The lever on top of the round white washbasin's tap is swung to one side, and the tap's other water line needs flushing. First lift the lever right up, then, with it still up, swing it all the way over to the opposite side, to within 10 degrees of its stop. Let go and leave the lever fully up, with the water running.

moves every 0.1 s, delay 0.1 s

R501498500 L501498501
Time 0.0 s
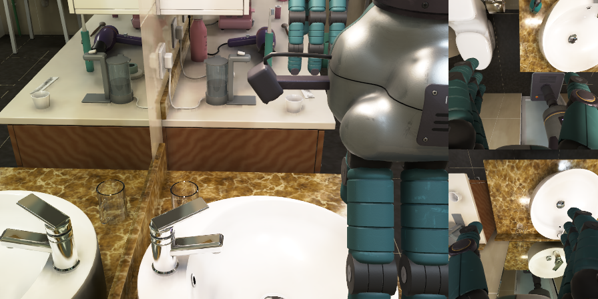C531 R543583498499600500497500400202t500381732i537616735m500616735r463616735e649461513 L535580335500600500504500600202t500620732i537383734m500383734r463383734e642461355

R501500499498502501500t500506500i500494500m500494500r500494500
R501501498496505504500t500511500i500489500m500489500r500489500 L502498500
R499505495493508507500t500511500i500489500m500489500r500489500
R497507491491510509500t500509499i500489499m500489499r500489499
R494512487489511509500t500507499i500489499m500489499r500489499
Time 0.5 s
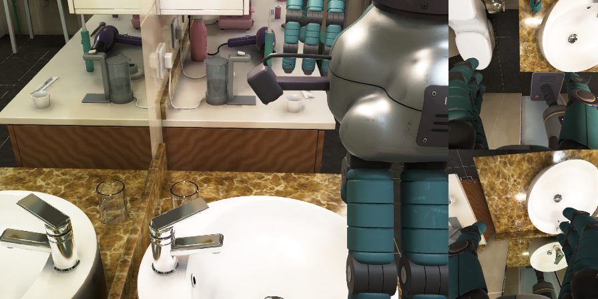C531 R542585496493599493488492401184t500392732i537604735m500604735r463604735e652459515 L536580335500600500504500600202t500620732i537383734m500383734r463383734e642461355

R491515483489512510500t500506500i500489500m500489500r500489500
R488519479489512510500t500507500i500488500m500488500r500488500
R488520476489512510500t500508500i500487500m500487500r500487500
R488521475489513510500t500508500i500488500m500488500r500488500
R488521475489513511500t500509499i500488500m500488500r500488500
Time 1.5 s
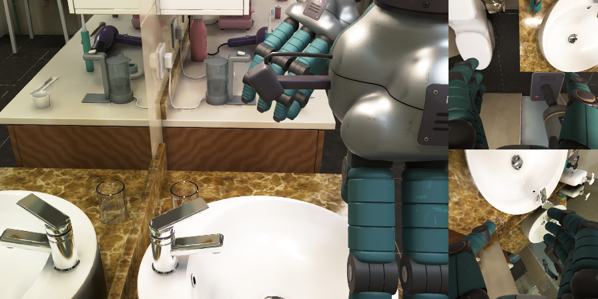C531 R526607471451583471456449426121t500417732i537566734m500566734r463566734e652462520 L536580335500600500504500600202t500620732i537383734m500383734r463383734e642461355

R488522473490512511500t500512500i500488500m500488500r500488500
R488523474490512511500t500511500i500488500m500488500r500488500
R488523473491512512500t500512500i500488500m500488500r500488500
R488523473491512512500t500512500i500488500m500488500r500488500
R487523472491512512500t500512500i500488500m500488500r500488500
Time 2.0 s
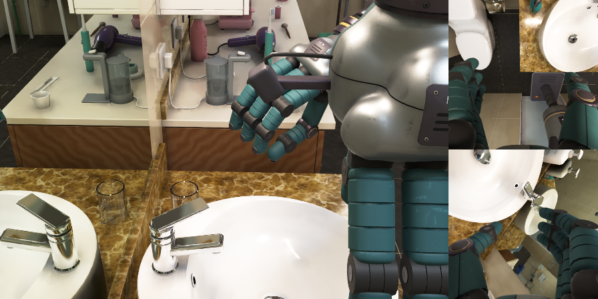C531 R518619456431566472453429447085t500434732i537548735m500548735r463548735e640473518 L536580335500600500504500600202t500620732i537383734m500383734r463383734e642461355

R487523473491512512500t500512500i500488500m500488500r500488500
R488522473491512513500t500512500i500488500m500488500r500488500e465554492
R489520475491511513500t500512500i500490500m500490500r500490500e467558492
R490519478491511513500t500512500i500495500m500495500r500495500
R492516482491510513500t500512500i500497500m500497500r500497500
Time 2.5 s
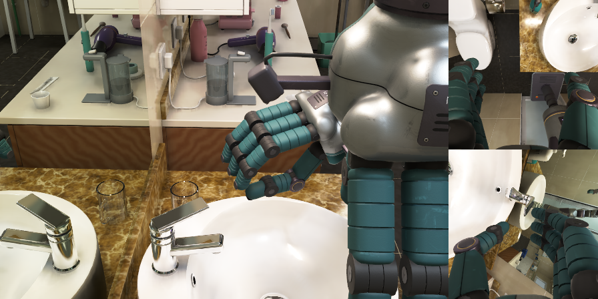C531 R510631443414546481460413470050t500452732i537530735m500530735r463530735e624495512 L535580335500600500504500600202t500620732i537383734m500383734r463383734e642461355

R495512485492509512500t500512500i500498500m500498500r500498500
R497508490494507510500t500512500
R499505493496504507500t500503499i500497500m500497500r500497500
R499502497498502504500t500509496i500494498m500494498r500494498
Rt500501500i500500499m500500499r500500499
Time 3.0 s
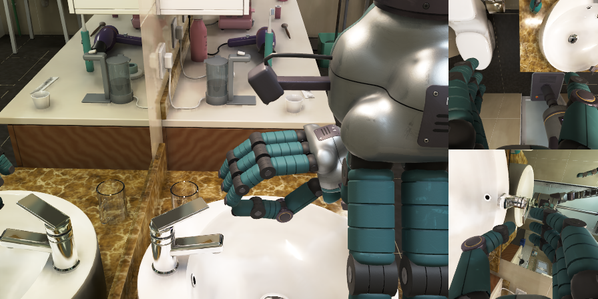C531 R507636437405530489471405485032t500466731i537527734m500527734r463527734e615517506 L535580335500600500504500600202t500620732i537383734m500383734r463383734e642461355

Rt500506499i500499499m500499499r500499499
Rt500510497i500497499m500497499r500497499
Rt500513496i500494499m500494499r500494499
Rt500497501i500503501m500503501r500503501
R502498501t500493504
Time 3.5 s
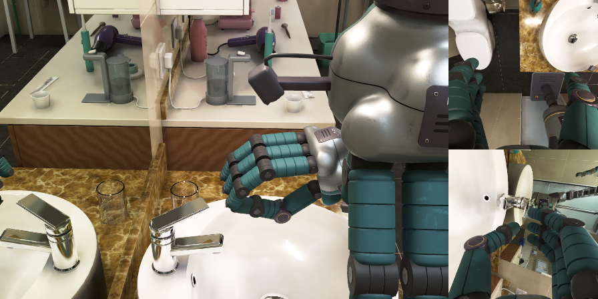C531 R507636437405530489472405485015t500478728i537521733m500521733r463521733e614518506 L536580335500600500504500600202t500620732i537383734m500383734r463383734e642461355

R502496502t500492504i500506502m500506502r500506502
hold
hold
hold
R487502500
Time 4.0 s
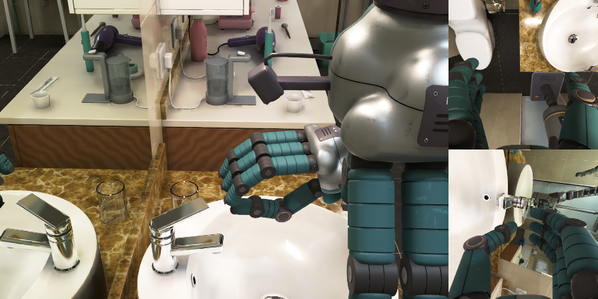C531 R507635437405530489472405485029t500470732i537528735m500528735r463528735e614518506 L536580335500600500504500600202t500620732i537383734m500383734r463383734e642461355

R474506499t500503500i500497500m500497500r500497500
R468508498t500505500i500495500m500495500r500495500
R470507498t500505500i500495500m500495500r500495500
R476505499t500505500i500495500m500495500r500495500
R484502500t500505500i500495500m500495500r500495500
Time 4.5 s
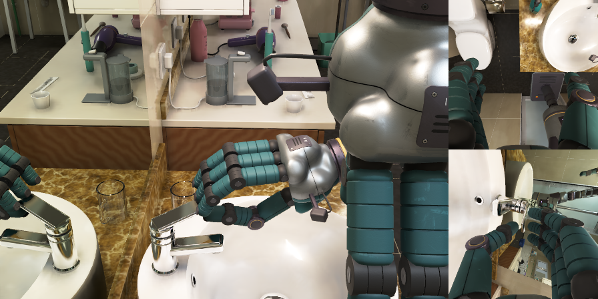C531 R493640436405529489472405485020t500475732i537523735m500523735r463523735e612523502 L535581335500600500504500600202t500620732i537383734m500383734r463383734e642461355

R493500500t500505500i500495500m500495500r500495500
Rt500505500i500495500m500495500r500495500
Rt500505500i500495500m500495500r500495500 L501498501
Rt500505500i500495500m500494500r500495500
Rt500505500i500495500m500499500r500495500
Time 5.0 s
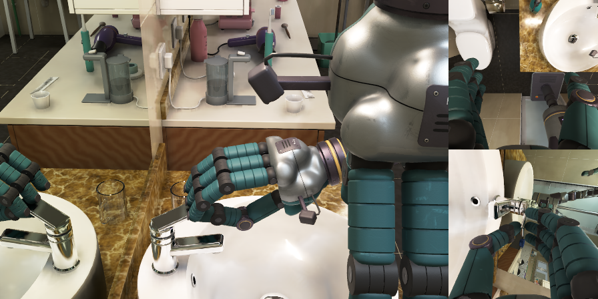C531 R490641436405530489472405485007t500482732i537516735m500517735r463516735e612525501 L535580335500600500504500600202t500620732i537383734m500383734r463383734e642461355

R500497501t500499500i500494500m500500499r500494500
R499493500t500503498i500499499m500496498r500499499
R497488499501500499500t500510496i500497498m500491497r500497498
R494483497502500497500t500517493i500495497m500489497r500495497e502487496
R492481496502500496500t500517492i500494497m500490496r500494497
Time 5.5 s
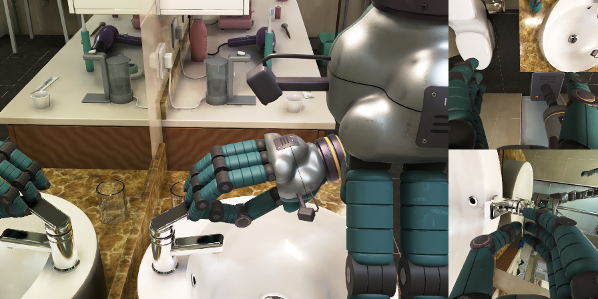C531 R488638435405531489471406484003t500484731i537510733m500515735r463510733e612524501 L535581335500600500504500600202t500620732i537383734m500383734r463383734e642461355

R492481496502500496500t500515493i500495498m500487495r500495498
R492483496502500496500t500514494m500486495
R495487498
R498491499500501499500
R498491497499503500500
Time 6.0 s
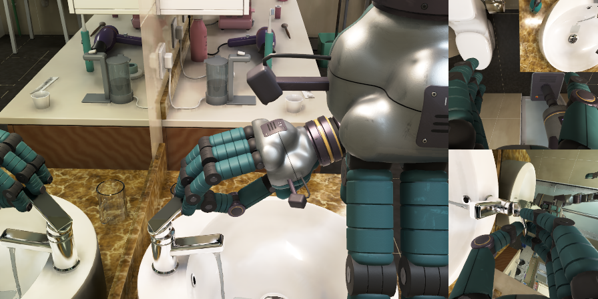C531 R485633434408538490465408481001t500486731i537504731m500515735r463504731e613515498 L535581335500600500504500600202t500620732i537383734m500383734r463383734e642461355

R500491494498506500500
R501491488495511500500
R501491483493515500500
R500491479493517501500t500516493m500489495
R497491478493518501500
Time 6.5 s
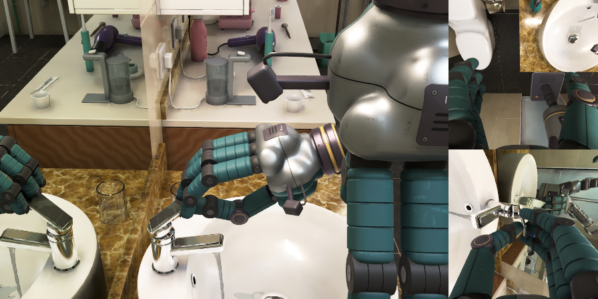C531 R486633429408540503460408495001t500485731i537504731m500514735r463504731e612515490 L535580335500600500504500600202t500620732i537383734m500383734r463383734e642461355

R495492479493519502500e494526461
R493491482493519504500e495530461
R491492484493518505500
R490491485493517506500m500490496
R489491488494517506500
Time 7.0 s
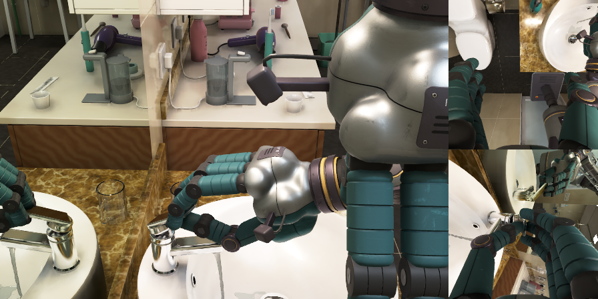C531 R484633419413540528465409520001t500484731i537504731m500514735r463504731e610526470 L535581335500600500504500600202t500620732i537383734m500383734r463383734e642461355

R490492490496515507500
R492492494497510506500
R492491495498505505500
hold
R494491499 L501498501
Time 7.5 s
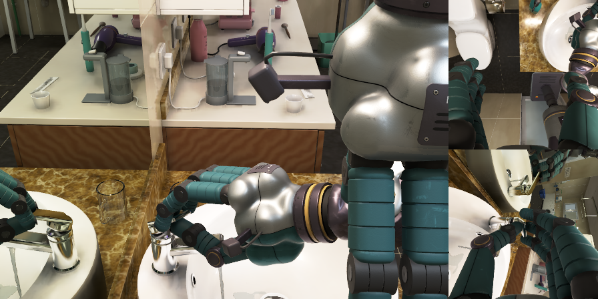C531 R482633416419538544476409533002t500484731i537504731m500514735r463504731e611539453 L535580335500600500504500600202t500620732i537383734m500383734r463383734e642461355

hold
hold
hold
R495491500
L502498501
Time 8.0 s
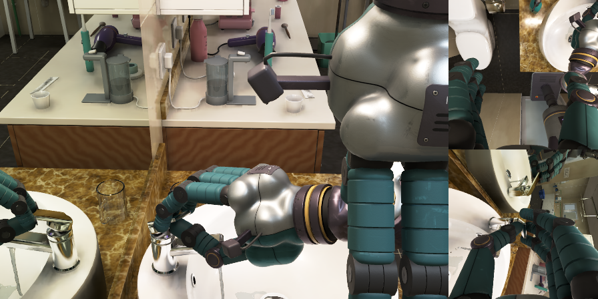C531 R482633416418537544476409533002t500484731i537504731m500514735r463504731e611540452 L535580335500600500504500600202t500620732i537383734m500383734r463383734e642461355

hold
Rt500513495m500492497
R496491500t500504498m500497499 L501498501
R498491501t500499500i500501500m500501500r500501500
R499490500500500502500i500502500m500502500r500502500
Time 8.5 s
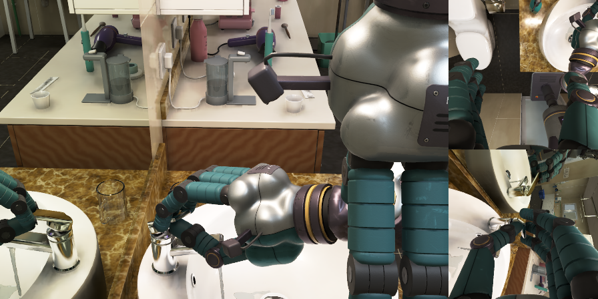C531 R482633416418537544476409533004t500482732i537504731m500514735r463504731e611539452 L535580335500600500504500600202t500620732i537383734m500383734r463383734e642461355

R503490498t500501499i500503500m500503500r500503500
R510487492t500502498i500503500m500503500r500503500
R519482487t500499498i500508501m500506500r500509501
R530479485t500494498i500516502m500510500r500516502
R539478486t500486499i500521503m500514500r500521503
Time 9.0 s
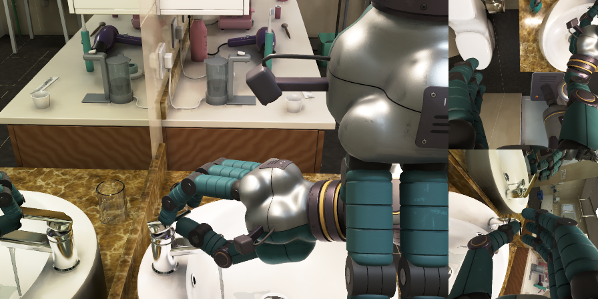C531 R486626411417536543478408533014t500477732i537511731m500519735r463511731e612535452 L535581335500600500504500600202t500620732i537383734m500383734r463383734e642461355

R543482492t500483500i500523502m500516500r500522502
R539484498t500482501i500521502m500517500r500521502e501486503
R524491502t500482501i500520501m500518500r500520501
Rt500483500i500518500m500517500r500518500
Rt500489500i500512500r500512500
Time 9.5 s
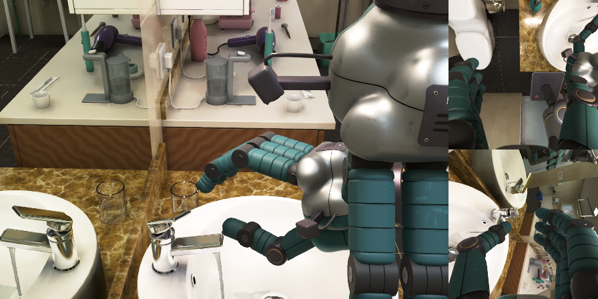C531 R503618408417535542478408533064t500453732i537544735m500545735r463544735e613522455 L536580335500600500504500600202t500620732i537383734m500383734r463383734e642461355

hold
hold
hold
R503498502
R503498502
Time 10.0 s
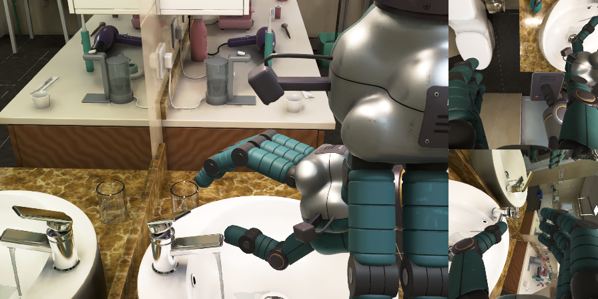C531 R503619408417536544478408533080t500445732i537552735m500553735r463552735e613523454 L536580335500600500504500600202t500620732i537383734m500383734r463383734e642461355

hold
hold
hold
hold
hold
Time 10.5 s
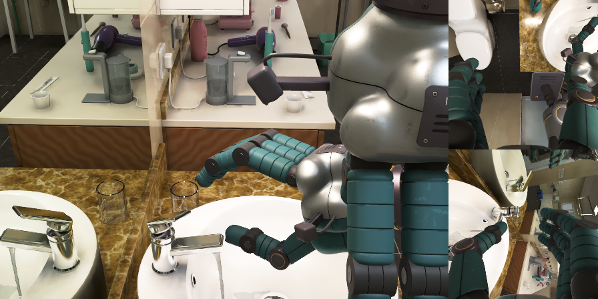C531 R504619408417536544477408533080t500445732i537552735m500553735r463552735e613523454 L535580335500600500504500600202t500620732i537383734m500383734r463383734e642461355

hold
hold
hold
hold
hold
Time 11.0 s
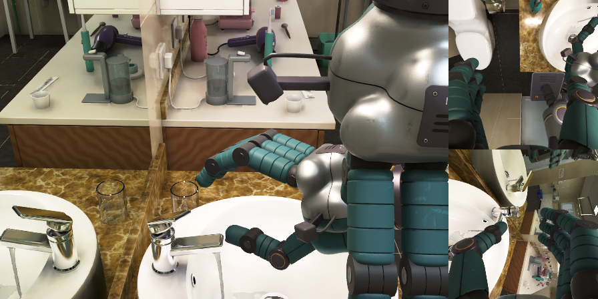C531 R504619408417536544477408533080t500445732i537552735m500553735r463552735e613523454 L535580335500600500504500600202t500620732i537383734m500383734r463383734e642461355

hold
hold
hold
hold
hold
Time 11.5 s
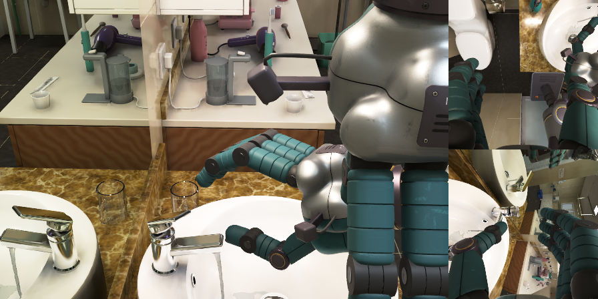C531 R504619408417536544477408533080t500445732i537552735m500553735r463552735e613523454 L535580335500600500504500600202t500620732i537383734m500383734r463383734e642461355

hold
hold
hold
hold
hold
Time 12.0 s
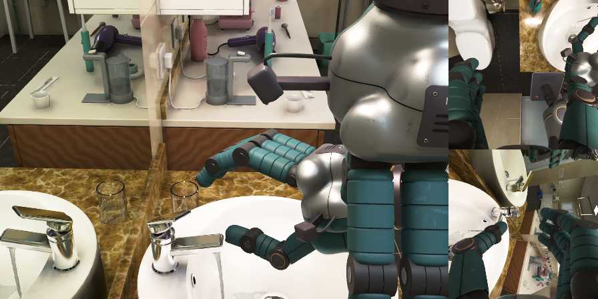C531 R504619408417536544477408533080t500445732i537552735m500553735r463552735e613523454 L535580335500600500504500600202t500620732i537383734m500383734r463383734e642461355

hold
hold
hold
hold
hold
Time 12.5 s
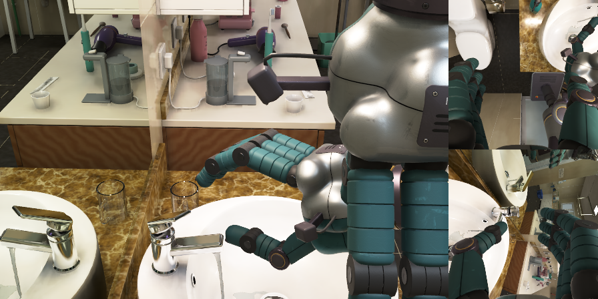C531 R504619408417536544477408533080t500445732i537552735m500553735r463552735e613523454 L535580335500600500504500600202t500620732i537383734m500383734r463383734e642461355

done
